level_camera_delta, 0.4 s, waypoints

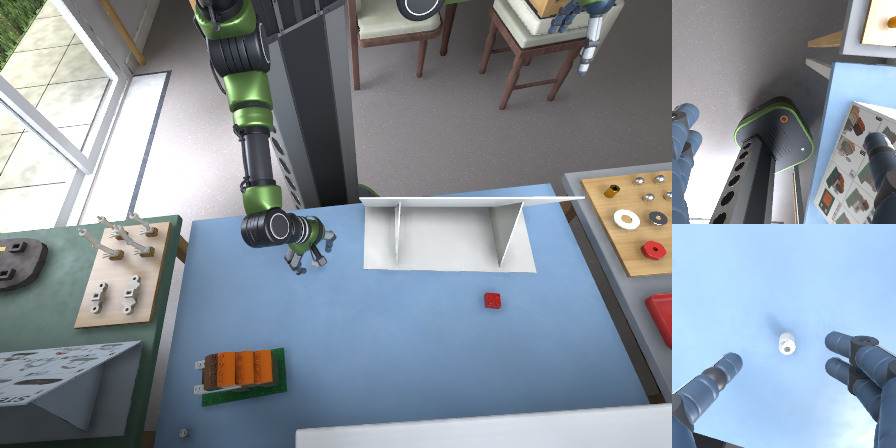R -138 815 387, 0 100 0, -82 0 -57, 66, tips 0 -42 146, 12 40 146, -12 41 146. L 463 535 738, 0 100 0, 4 0 -100, 126, tips 0 75 145, 12 -74 147, -12 -74 147. Base. Camera 863, -9 86 51, 99 10 0

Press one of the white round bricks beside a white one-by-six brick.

R498510500500500500479t500513499i500488500m500488500
